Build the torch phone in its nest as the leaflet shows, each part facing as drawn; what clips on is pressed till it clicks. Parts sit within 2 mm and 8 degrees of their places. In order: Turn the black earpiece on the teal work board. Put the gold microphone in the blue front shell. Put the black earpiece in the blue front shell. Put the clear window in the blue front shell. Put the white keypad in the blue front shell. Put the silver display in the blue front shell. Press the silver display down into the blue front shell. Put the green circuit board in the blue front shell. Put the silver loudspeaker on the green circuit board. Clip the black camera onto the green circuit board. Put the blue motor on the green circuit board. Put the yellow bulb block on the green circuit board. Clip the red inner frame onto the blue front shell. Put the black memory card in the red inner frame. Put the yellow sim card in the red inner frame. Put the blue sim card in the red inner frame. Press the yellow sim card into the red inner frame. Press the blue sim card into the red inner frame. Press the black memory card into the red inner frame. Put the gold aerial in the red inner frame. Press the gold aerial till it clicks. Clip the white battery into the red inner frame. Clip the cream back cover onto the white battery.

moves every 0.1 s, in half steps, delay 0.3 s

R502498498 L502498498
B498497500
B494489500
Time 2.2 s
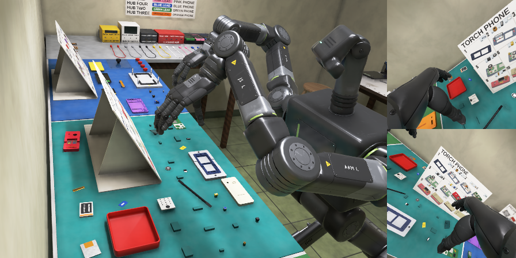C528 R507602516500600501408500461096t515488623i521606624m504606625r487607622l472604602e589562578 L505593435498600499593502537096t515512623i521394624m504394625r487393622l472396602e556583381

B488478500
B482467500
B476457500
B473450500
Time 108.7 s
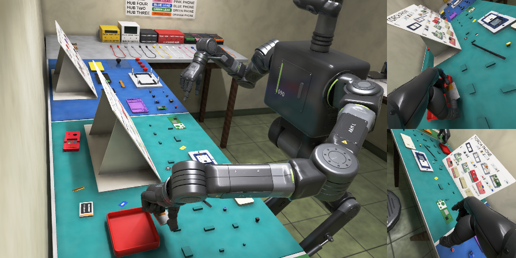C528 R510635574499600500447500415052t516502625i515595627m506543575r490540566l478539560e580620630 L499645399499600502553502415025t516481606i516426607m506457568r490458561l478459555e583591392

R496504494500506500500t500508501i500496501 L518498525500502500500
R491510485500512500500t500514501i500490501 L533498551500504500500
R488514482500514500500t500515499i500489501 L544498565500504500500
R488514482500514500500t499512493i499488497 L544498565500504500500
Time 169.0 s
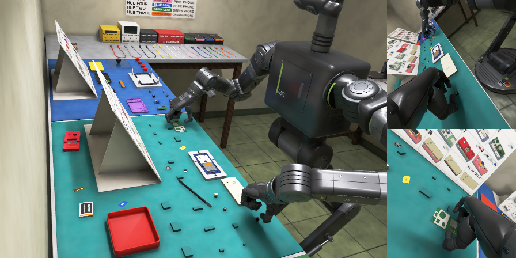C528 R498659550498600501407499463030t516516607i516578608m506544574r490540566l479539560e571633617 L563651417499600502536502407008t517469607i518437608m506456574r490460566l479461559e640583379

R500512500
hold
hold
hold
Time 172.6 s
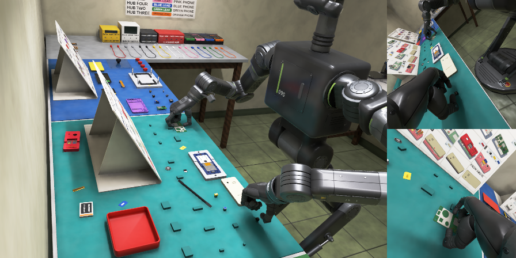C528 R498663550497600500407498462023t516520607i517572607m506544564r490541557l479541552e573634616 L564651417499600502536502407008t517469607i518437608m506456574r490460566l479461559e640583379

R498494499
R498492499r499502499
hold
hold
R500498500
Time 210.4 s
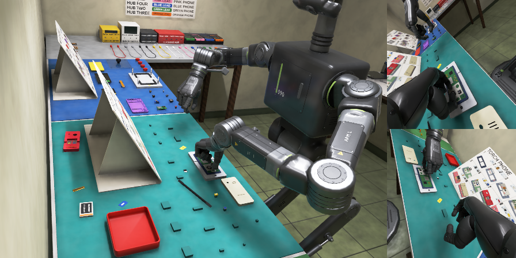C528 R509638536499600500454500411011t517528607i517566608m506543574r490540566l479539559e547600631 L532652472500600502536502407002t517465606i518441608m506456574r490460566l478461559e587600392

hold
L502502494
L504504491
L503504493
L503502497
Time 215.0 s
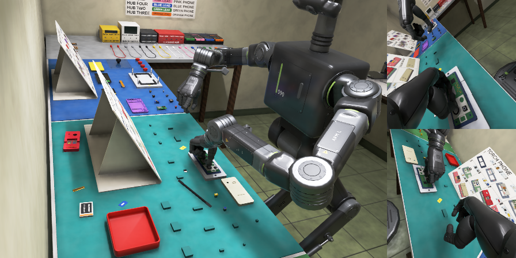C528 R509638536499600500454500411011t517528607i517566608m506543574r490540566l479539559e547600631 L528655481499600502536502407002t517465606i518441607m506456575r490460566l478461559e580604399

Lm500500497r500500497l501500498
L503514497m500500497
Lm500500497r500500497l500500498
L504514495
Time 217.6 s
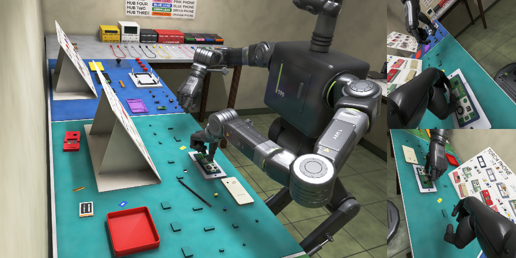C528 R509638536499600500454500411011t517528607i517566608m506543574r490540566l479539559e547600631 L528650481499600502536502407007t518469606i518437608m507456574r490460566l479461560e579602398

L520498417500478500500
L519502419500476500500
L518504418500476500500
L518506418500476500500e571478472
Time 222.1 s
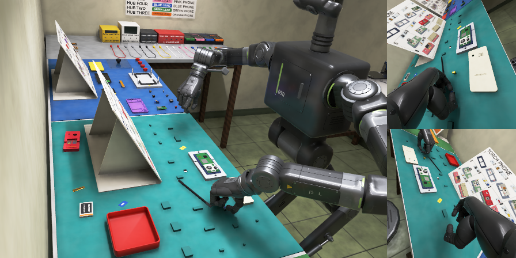C528 R509638536499600500454500411011t517528607i517566608m506543574r490540566l479539559e547600631 L542656427498600502576503435000t517465606i519445608m507456571r490460562l479461557e625592379

L500492500
L499488497
L501486498
L500484500
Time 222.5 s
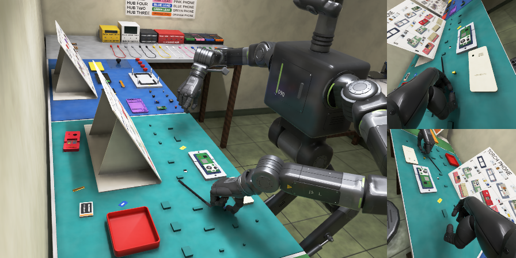C528 R509638536499600500454500411011t517528607i517566608m506543574r490540566l479539559e547600631 L543656427498600502576503435000t517465606i519445608m507456569r490459561l479460555e625592379

L499482502
L499484508500498500500
L497490516500496500500
L493492527498496499500
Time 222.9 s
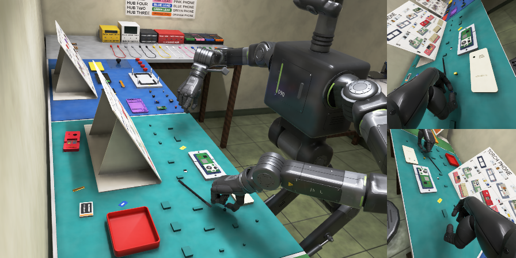C528 R509638536499600500454500411011t517528607i517566608m506543574r490540566l479539559e547600631 L543654427498600502576503435000t517465606i519445608m507456569r490459561l479460555e626591379

L491492537498494499500
L491492551500492500500e469508502
L491496557500490500500
L493498562500490500500
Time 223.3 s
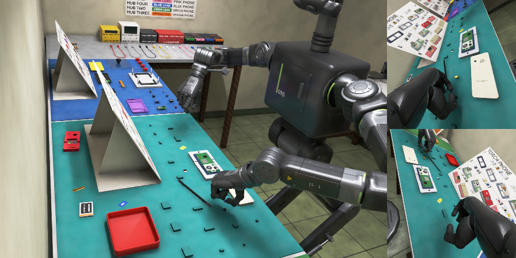C528 R509638536499600501454500411011t517528607i517566608m506543574r490540566l479539559e547600631 L542652430498600501577502436000t517465606i519445608m507456569r490459561l479460555e624591379

L493500562500490500500
L493500562500490500500
L495500563500488500500
L495500563500488500500
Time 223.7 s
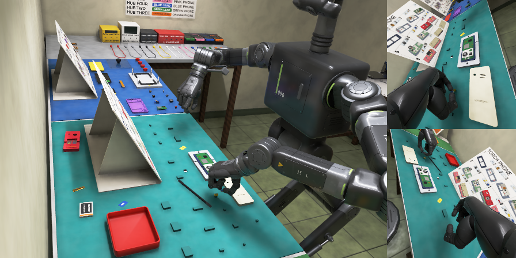C528 R509638536499600501454500411011t517528607i517566608m506543574r490540566l479539559e547600631 L540651439498600501580502440000t517465606i519445608m507456569r490459561l479460555e617594380

L493500562500490500500
L492500564500490500500
L493500562500490500500
L495500563500490500500
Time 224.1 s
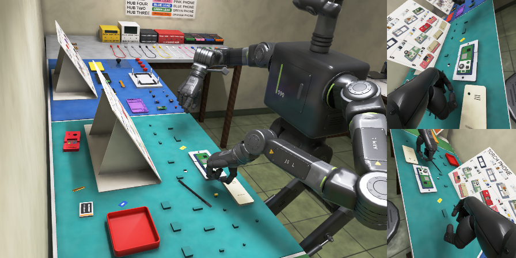C528 R509638536499600501454500411011t517528607i517566608m506543574r490540566l479539559e547600631 L539651454499600501585502448000t517465606i519445608m507456569r490459561l479460555e608600384

L496500561502490501500
L495504552500492500500
L493506543e462518532
L493506532e473510523
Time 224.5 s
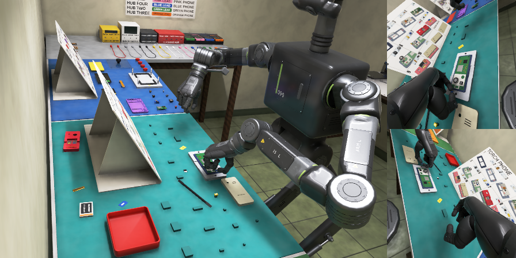C528 R509638536499600500454500411011t517528607i517566608m506543574r490540566l479539559e547600631 L538651467499600501589501454000t517465606i519445608m507456569r490459561l479460555e597608390

L495504522e481508518
L497504512e490506509
hold
hold
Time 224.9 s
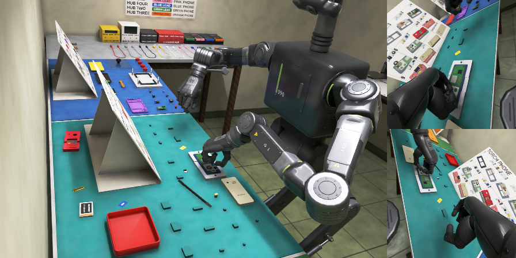C528 R509638536499600500454500411011t517528607i517566608m506543574r490540566l479539559e547600631 L537652476499600501590501457000t517465606i519445608m507456569r490459561l479460555e590612397

hold
hold
hold
L502498496
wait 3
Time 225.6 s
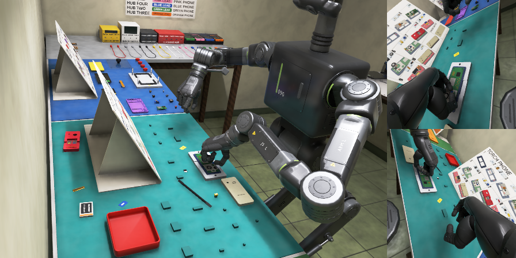C528 R509638536499600500454500411011t517528607i517566608m506543574r490540566l479539559e547600631 L536653478499600501590501457000t517465606i519445608m507456569r490459561l479460555e588613398

L503500499
L504502500
hold
L502502501
L500502500
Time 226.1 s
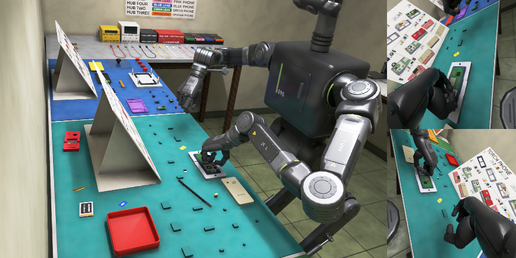C528 R509638536499600500454500411011t517528607i517566608m506543574r490540566l479539559e547600631 L537653478499600501590501457000t517465606i519445608m507456569r490459561l479460555e588612398

hold
hold
hold
hold
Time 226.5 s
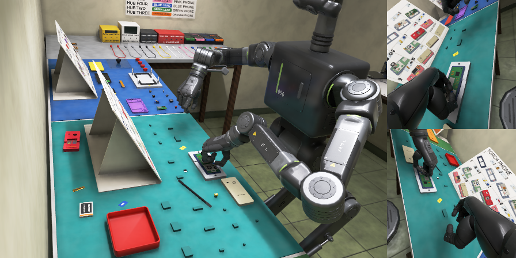C528 R509638536499600500454500411011t517528607i517566608m506543574r490540566l479539559e547600631 L537653478499600501590501457000t517465606i519445608m507456569r490459561l479460555e589613398

hold
hold
L501500498
hold
L501502498
hold
L501502498
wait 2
L503500499
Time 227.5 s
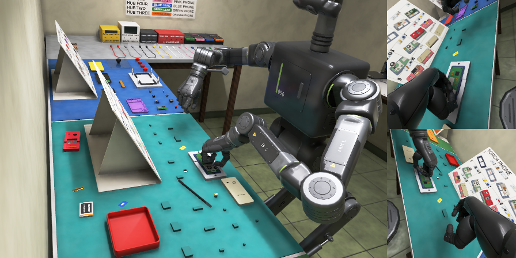C528 R509638536499600500454500411011t517528607i517566608m506543574r490540566l479539559e547600631 L537654478499600501590501457000t517465606i519445608m507456569r490459561l479460555e589613398

hold
hold
L501500498t501498499m500500499
L501498498
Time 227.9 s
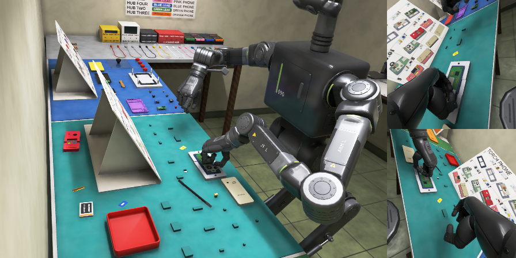C528 R509638536499600500454500411011t517528607i517566608m506543574r490540566l479539559e547600631 L537654478499600501590501457000t517465606i519445608m507456569r490459561l479460555e589613398

hold
hold
hold
hold
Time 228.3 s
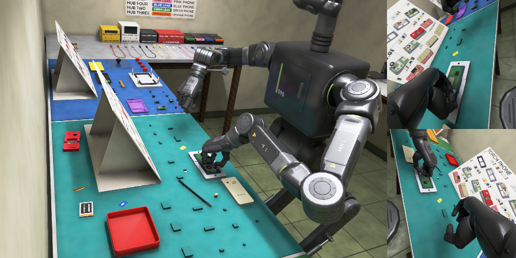C528 R509638536499600500454500411011t517528607i517566608m506543574r490540566l479539559e547600631 L537654478499600501590501457000t517465606i519445608m507456568r490459561l479460555e589613398

hold
Lt500498500i500502499
Lt500499500i500501500
Lt500501500i500499500
Lt500502500i500498500
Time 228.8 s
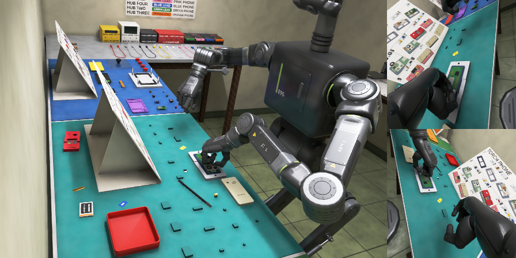C528 R509638536499600500454500411011t517528607i517566608m506543574r490540566l479539559e547600631 L537654478499600501590501457000t518465606i519445608m507456568r490459561l479460555e589613398

Lt500503500i500497500
Lt500501500i499496500m500500503r500501502l500501502
Lt500499500m500500504r500501503l500501503
Lm499500505r500501504l500501504
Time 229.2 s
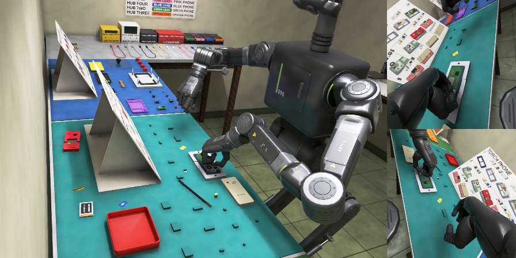C528 R509638536499600500454500411011t517528607i517566608m506543574r490540566l479539559e547600631 L537654478499600501590501457000t518466606i519445608m507456568r490459561l479460555e589613398

Li500499500
L501496498l500500502
L501494498m500500501
L501492498
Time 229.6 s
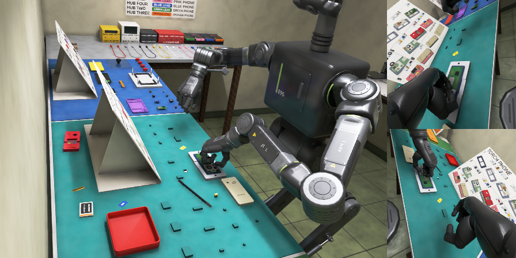C528 R509638536499600500454500411011t517528607i517566608m506543574r490540566l479539559e547600631 L537654478499600501590501457003t518467606i518441608m507456571r490460563l479461557e589613398

L501494498
Lr500500501
hold
L501498498
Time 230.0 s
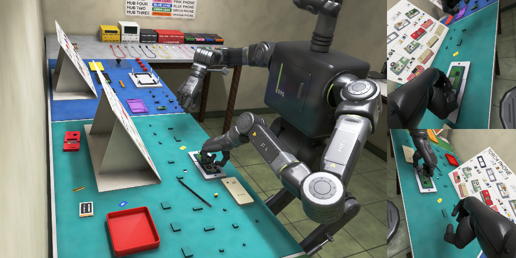C528 R509638536499600500454500411011t517528607i517566608m506543574r490540566l479539559e547600631 L537653478499600501590501457002t518466606i518440608m506456574r490460565l479461559e589613398

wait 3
L506498496
L514498493
L517498490
L517500490
